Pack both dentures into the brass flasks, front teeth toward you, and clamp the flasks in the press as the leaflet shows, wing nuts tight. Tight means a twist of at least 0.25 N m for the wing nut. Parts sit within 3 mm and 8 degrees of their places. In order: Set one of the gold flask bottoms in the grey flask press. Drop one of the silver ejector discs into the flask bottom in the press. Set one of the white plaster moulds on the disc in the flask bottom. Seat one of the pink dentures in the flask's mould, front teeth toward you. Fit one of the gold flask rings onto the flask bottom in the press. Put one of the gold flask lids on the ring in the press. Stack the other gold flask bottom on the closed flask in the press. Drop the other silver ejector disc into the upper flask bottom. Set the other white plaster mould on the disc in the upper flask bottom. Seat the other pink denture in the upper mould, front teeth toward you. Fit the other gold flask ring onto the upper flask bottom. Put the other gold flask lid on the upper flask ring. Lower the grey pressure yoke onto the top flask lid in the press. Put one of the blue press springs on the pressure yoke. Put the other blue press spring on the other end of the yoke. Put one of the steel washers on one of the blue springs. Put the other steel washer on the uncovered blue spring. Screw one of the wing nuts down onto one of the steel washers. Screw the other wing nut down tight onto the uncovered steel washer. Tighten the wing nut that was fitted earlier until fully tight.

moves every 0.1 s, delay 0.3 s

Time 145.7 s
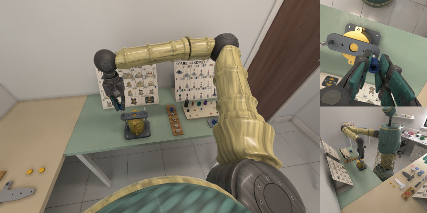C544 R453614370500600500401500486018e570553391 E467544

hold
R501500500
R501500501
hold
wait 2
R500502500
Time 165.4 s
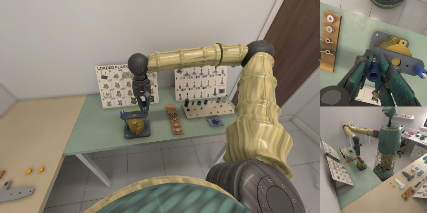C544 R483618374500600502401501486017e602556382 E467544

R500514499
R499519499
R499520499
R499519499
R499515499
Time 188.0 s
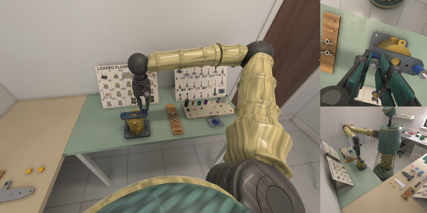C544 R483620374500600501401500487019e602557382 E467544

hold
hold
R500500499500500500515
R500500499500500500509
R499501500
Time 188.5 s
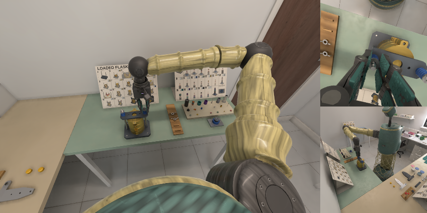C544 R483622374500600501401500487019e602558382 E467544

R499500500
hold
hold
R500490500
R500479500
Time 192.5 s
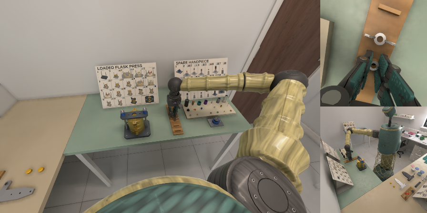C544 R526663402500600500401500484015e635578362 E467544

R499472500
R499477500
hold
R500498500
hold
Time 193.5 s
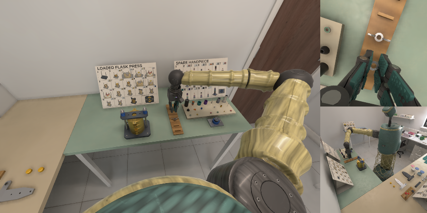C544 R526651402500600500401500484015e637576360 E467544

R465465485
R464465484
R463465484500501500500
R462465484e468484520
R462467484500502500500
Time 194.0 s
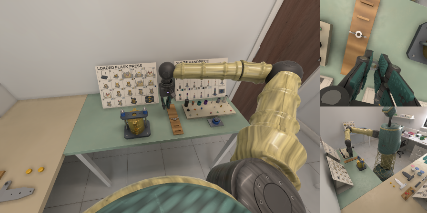C544 R511636396500600500401500484015e629570367 E467544

R461469483
R459470482500502500500
R458471482500502500500
R457475481500502500500e459481516
R456479480500502500500e456482515
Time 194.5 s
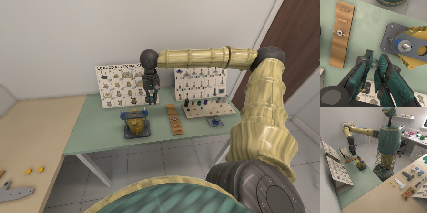C544 R491618387500600500401500487015e612560377 E467544

R455487479500502500500e454484514
R454494479500502500500e453487513
R456503479500502501500
R461511481
R475517488
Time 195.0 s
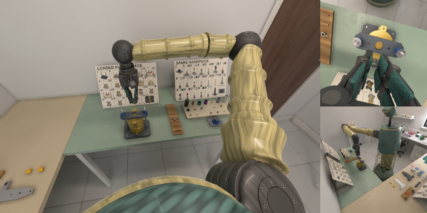C544 R465607376501600501400501491015e583548387 E467544

R488517494
R497510498
hold
R500500500
hold
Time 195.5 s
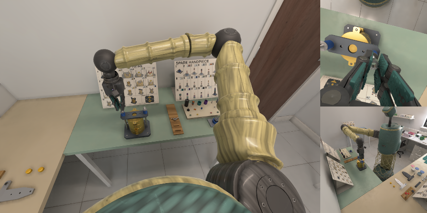C544 R453614370500600501400500492015e570548390 E467544

hold
R501500500
R501500500
R501500500
hold
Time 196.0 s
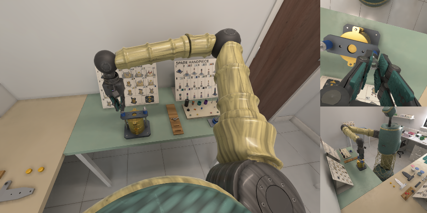C544 R453614370500600501400500492015e570548390 E467544

hold
hold
R499502500499500499500
R499505500
R499507500499500500500
R499507499
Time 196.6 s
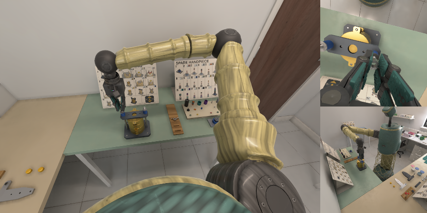C544 R453614370500600500400500492015e571548390 E467544

R500508500
R499507500
hold
hold
R499502500500522500500
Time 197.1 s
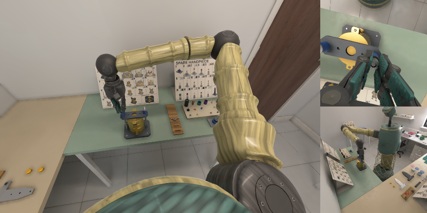C544 R453618370500600499400500492015e570550391 E467544

R499502500500544499500e500498500
R499502500501553499500
R499502500501550499540
R498502500500532499540
R499501500500512500538
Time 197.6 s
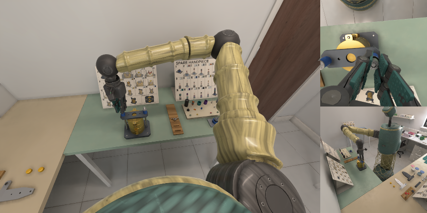C544 R453618370501600499409501541015e570549390 E467544

R501500500
R501498500
R499494501
R496490501
R492492498
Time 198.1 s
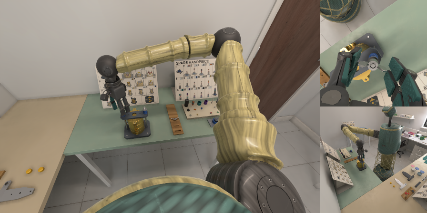C544 R453619370500600499424501565057e570547390 E467544

R487497495
R479500490
R472501488e469498503
R472501494e471500503
R477500505e479501502
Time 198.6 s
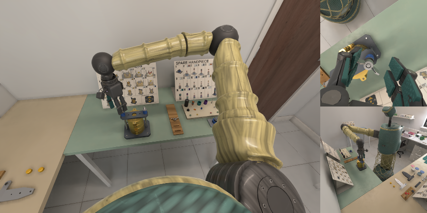C544 R447616369501600499424501565057e564545390 E467544

R487499517e491502501
R495500523e500504501
R500500517
hold
R500500500
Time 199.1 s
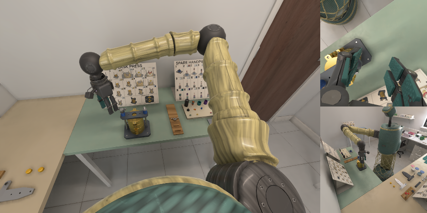C544 R438616373501600499424501565058e555545391 E467544

R500500500
hold
hold
R509500513
R518500526
R526500528
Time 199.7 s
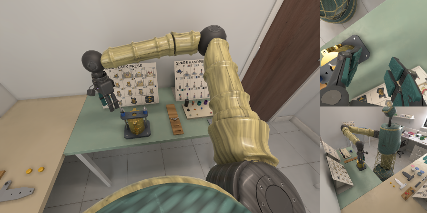C544 R438616375501600499424501565058e556545391 E467544

R529500519
R526500506
R522500495
R514500484
R506500476e503499499
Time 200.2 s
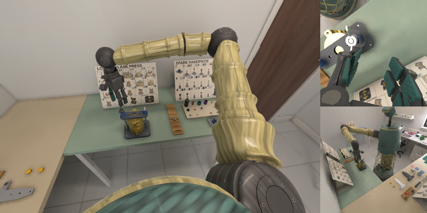C544 R450616385500600499424501565057e567547390 E467544

R494499470e490497501
R484499468e479496503
R475500470e469495504
R470501473e466497504
R469500487
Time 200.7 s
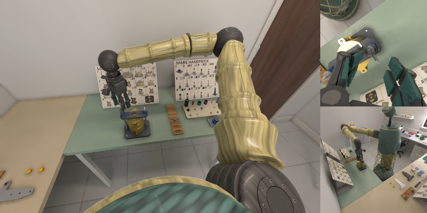C544 R453616375500600500424500565055e571547389 E467544

R474500501
R484500514
R493499522
R504499529
R514500532
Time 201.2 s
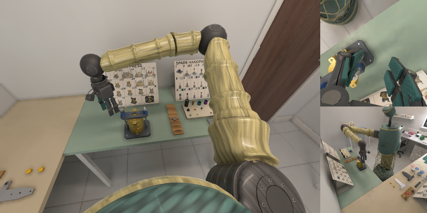C544 R439617368501600499424501565057e556545391 E467544

R523500529
R528500523
R528500511
R525500501
R518500489e517504498
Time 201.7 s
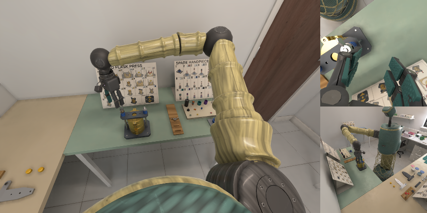C544 R445617383500600499424501565057e562546391 E467544

R510499479
R498500471
R488500467
R478500469
R472500472
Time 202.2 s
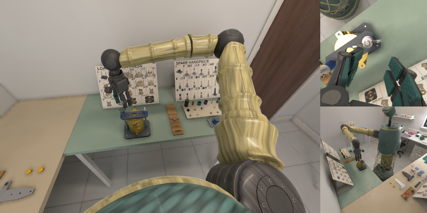C544 R454617377500600499424501565056e572548389 E467544

R469500483
R471500496
R480500509e482503502
R489500519e493507502
R499500526
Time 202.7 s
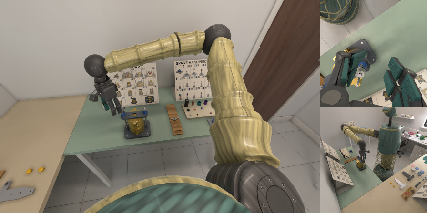C544 R442617367501600499424501565056e560544391 E467544

R510500531
R520500531
R527500526
R529500516
R527499505
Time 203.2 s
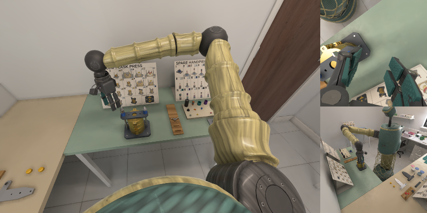C544 R441617379501600499424501565057e558546392 E467544

R521500493
R514500483
R503500474
R492499469e488498502
R481499468
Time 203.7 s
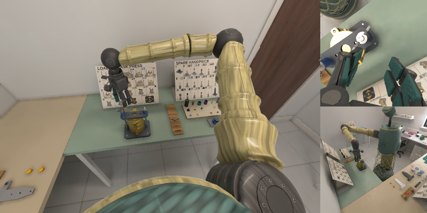C544 R454617381500600499424501565056e573548389 E467544

R474500471
R469500477
R470500489
R477500504
R485500516
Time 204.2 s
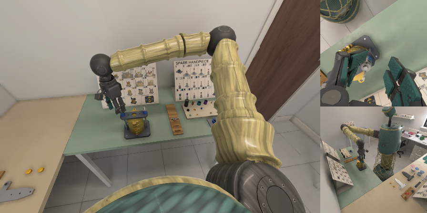C544 R445617368501600499424501565055e561545391 E467544

R495500524
R505500529e512508501
R516500531e521508500
R525500529e528507499
R529500521
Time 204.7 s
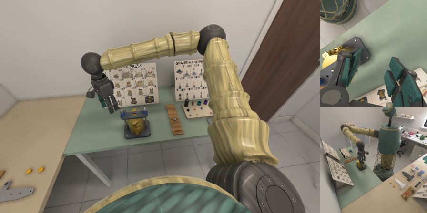C544 R439617374501600499424502565058e555545392 E467544

R528500511
R516499504
R505497500500500499489
R500493493
R501490484500500500481
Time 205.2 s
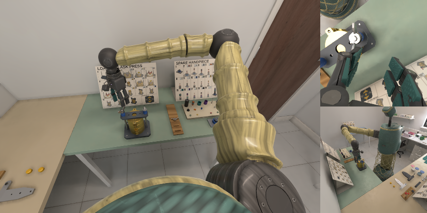C544 R451617385500600499424501565057e569548391 E467544

R504491468501500500500
R505496457
R502499469
R500500488
hold
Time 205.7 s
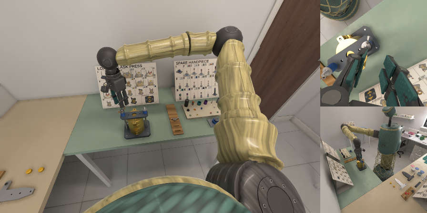C544 R453614373500600500424500565036e570545389 E467544

hold
hold
hold
R498499499
hold
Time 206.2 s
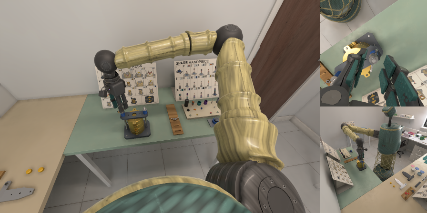C544 R453614370501600499424501565036e570544389 E467544

hold
hold
R503491501e505501499
R508482503
R522480509
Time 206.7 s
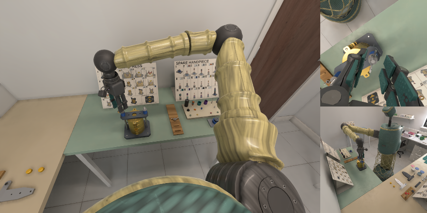C544 R453614370501600499424501565036e570544389 E467544

R534484514500499500494
R544494517500498500500
R548504518500496500500
R548513516500491499500e549522488
R547519514500486499500
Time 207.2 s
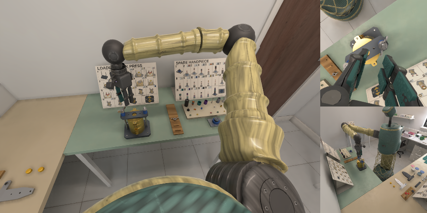C544 R464606375500600499424500565030e580544387 E467544

R547524511500483499500
R547526510500481500500
R546527509500481500500
R544529508500481500500
R542531508500480499500
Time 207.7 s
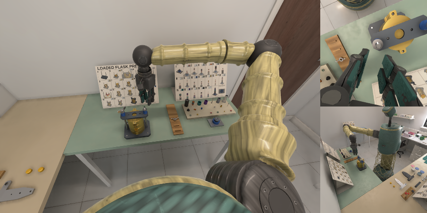C544 R492617383500600499409500542030e612557377 E467544

R542531508501480499500
R541532507501481500500
R539535505500482500500
R534537505500484500500
R528536505500486500500
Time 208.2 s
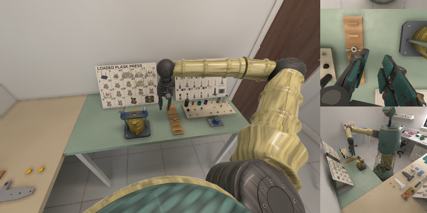C544 R516634387500600500400500507030e633570363 E467544

R518530503500491500500
R509522501
R503512500
hold
hold
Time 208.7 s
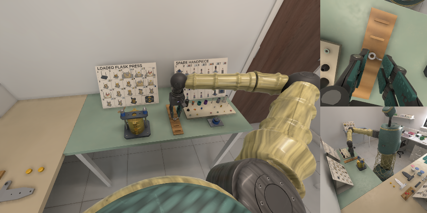C544 R528651389500600499401500487030e642576355 E467544

hold
R499511500500498500500
R499522500500497500500
R499525500
R499520499501499500500
R500511499
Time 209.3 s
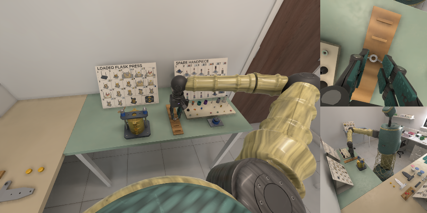C544 R529655390500600500401500485030e641577356 E467544

hold
R499500500
R499500500500500500470
hold
hold
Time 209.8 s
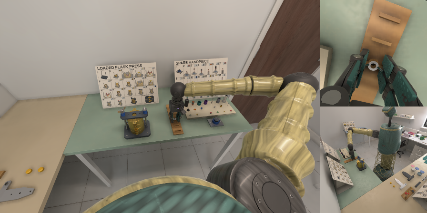C544 R529663389500600500401500484030e641578357 E467544

hold
R500498499
R500489499
R500480500
R500474500
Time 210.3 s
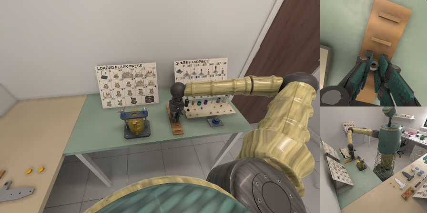C544 R529663390500600500401500484015e640578357 E467544

R500474499
R499483499
hold
hold
R500500500
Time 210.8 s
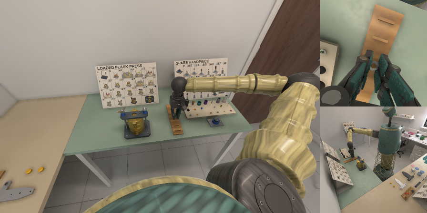C544 R529652389500600501401500484015e642576355 E467544

R499498499
R495492498
R489484496500499500500
R481473494500495500500e488495512
R476465492500490499500
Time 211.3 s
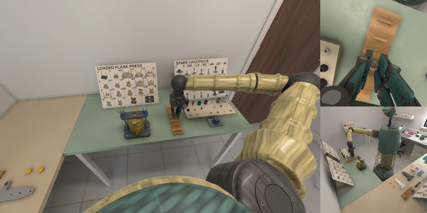C544 R528651389500600500401500484015e642576355 E467544

R472462490499487499500
R470460490500486500500
R469460489500486500500
R469461489499486500500
R467463489499486500500
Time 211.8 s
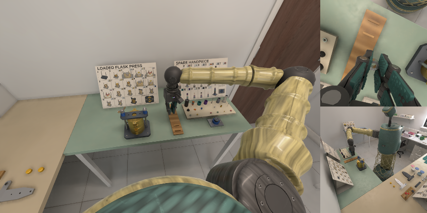C544 R517635386500600500405500469015e633570363 E467544

R465466488500485500500
R461471487500486500500
R459477486500488500500e461481521
R462489487500492500500
R467500489
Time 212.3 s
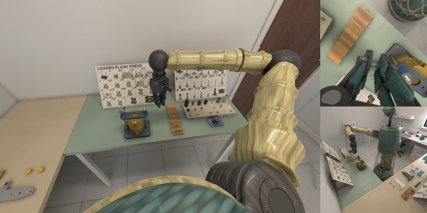C544 R501616380501600500415501447015e620560372 E467544

R478509493499499501500
R489513496
R496509498
R499503499
hold
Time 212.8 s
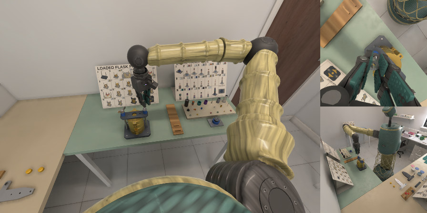C544 R483613374501600500423500437015e602553381 E467544

hold
R500502500501500499500
R501505500
R501506500501500499500
R501506500
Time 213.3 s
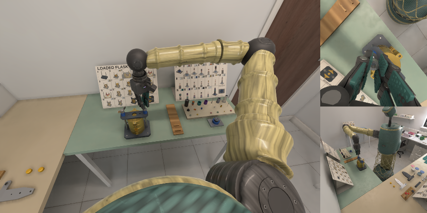C544 R482614374500600500423500437015e601554382 E467544

R500507499
R500510499
hold
hold
R500506499
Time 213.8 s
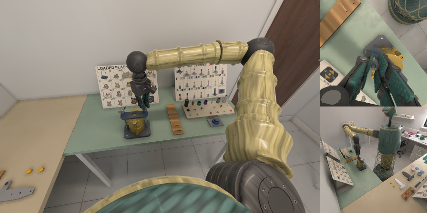C544 R482616374501600501423502437015e601554382 E467544

R499502499
R499500500
R498500499
R499502499
R500504499
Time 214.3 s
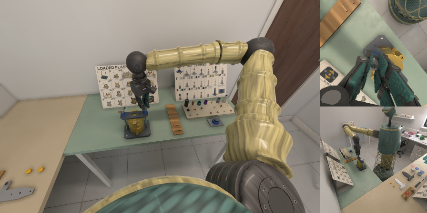C544 R482616374502600501423502437015e600554382 E467544

R500507500
R500509500
R501510500
hold
hold
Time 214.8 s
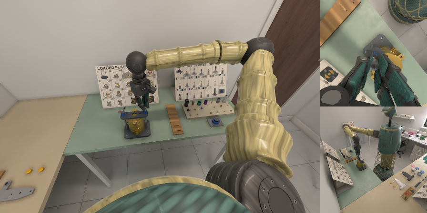C544 R482617374501600501423502437015e600554382 E467544

R500503500
R500498500499502500500
R501496500500508500500
R501495499501514500500e500501500
R500497499501517500500e499500500
R500498500500518500500
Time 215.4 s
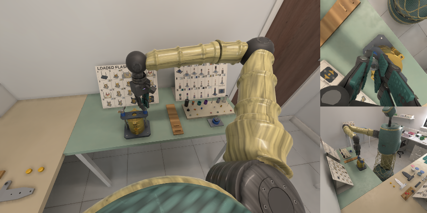C544 R482616374501600501421501439015e601553381 E467544

R500498500500519500500
R500498500500518500500
R499498499500518500500
R500497500500517500500
R501498500500511500500
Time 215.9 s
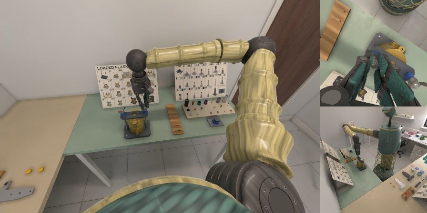C544 R482615374502600501405502467015e601552381 E467544

hold
hold
hold
R500502499
R500505499
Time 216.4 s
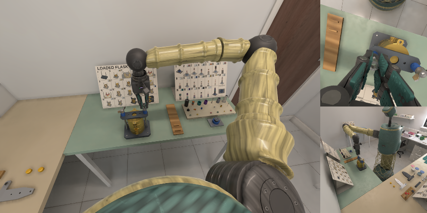C544 R483614374502600500401502487015e601551381 E467544

R500507499501500501500
R500508500
R500509500500500501500
R500509499
hold
hold
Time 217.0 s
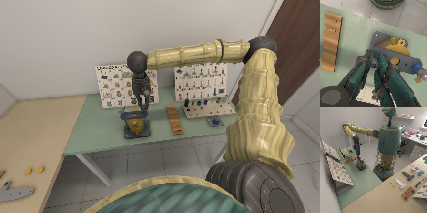C544 R483617374501600501401501487015e602552381 E467544

hold
R500500499500522500500e498503501
R500500499500544500500
R500500499500552500500
R500500499501549500540
